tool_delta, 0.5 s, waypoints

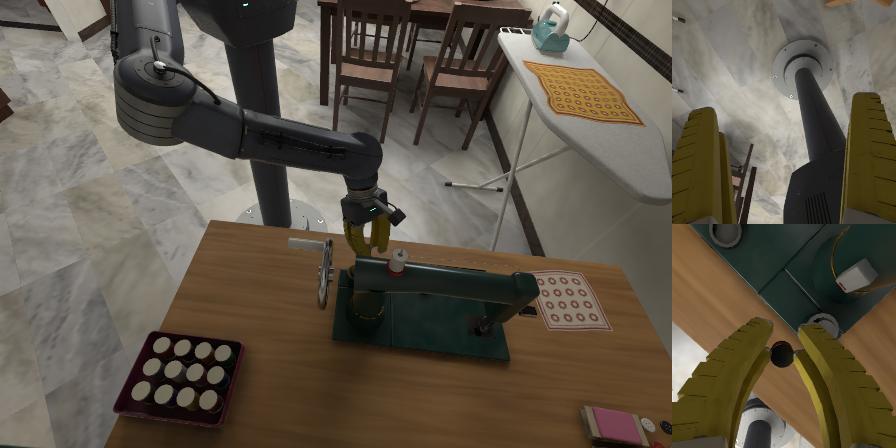R 111 611 411, 21 93 -30, -83 0 -56, 22. L -12 205 769, 0 100 0, -94 0 -35, 110. Camera 698, 4 78 63, 100 -5 0

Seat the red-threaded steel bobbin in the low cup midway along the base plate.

R606425549500501500494 L500500500500500500501
